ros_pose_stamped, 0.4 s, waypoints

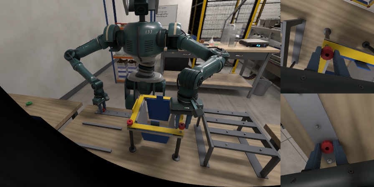R 301 -254 24, 0 0 -100, 98 -21 0, 27. L 552 283 224, 1 0 -100, 11 -99 0, 28. Base. Camera 963 224 613, -83 -23 -52, -25 97 -4
right_pose: {position: {x: 0.3007, y: -0.2543, z: 0.0245}, orientation: {x: 0.776, y: 0.630, z: -0.002, w: 0.001}}
right_gripper: {position: 0.0272}
left_pose: {position: {x: 0.5518, y: 0.2832, z: 0.2239}, orientation: {x: 0.998, y: 0.056, z: 0.003, w: 0.001}}
left_gripper: {position: 0.0275}
base: {forward: 0.0000, left: 0.0000, turn_left: 0.000}

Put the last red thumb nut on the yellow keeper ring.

right_pose: {position: {x: 0.3006, y: -0.2542, z: 0.0512}, orientation: {x: 0.762, y: 0.647, z: -0.002, w: 0.000}}
right_gripper: {position: 0.0000}
left_pose: {position: {x: 0.5517, y: 0.2832, z: 0.2239}, orientation: {x: 0.998, y: 0.056, z: 0.003, w: 0.001}}
left_gripper: {position: 0.0004}
base: {forward: 0.0001, left: 0.0000, turn_left: 0.000}
